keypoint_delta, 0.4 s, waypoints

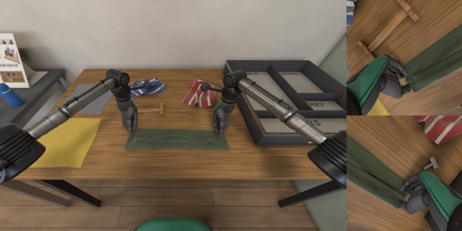R 200 486 356, 0 71 -71, 0 71 71, 22, tips 15 28 124, 21 65 125, 4 65 125, -12 66 122, -28 67 109. L -180 485 366, 0 71 -71, 1 -71 -71, 22, tips 15 -28 124, 21 -65 125, 4 -66 125, -13 -65 122, -27 -68 110. Base. Head 0 43. Camera 535, 0 74 67, 100 0 0

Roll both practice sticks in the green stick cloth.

R499497502502500498502505505t500500500i500500500m500500500r500500500l500500500 L500498502500499498499504505t500500500i500500500m500500500r500500500l500500500 B500500500 E501500
